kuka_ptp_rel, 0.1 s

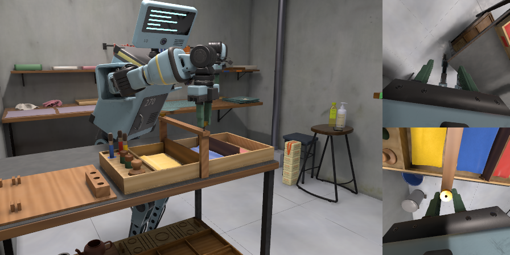R joints 122 51 -75 53 -99 106 -163, 598 -512 192, 0 0 -100, 26 97 0, 27. L joints 136 42 -79 117 -67 103 -101, 402 165 257, 0 0 -100, -2 -100 0, 60. Torso joints 386. Base. Camera 927 -1371 377, -39 90 -21, 92 40 -1

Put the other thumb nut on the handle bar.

R: PTP_REL {A1 -0.17, A2 0.07, A3 0.01, A4 0.13, A5 0.02, A6 -0.14, A7 0.06}
R: GRIP(23.6)
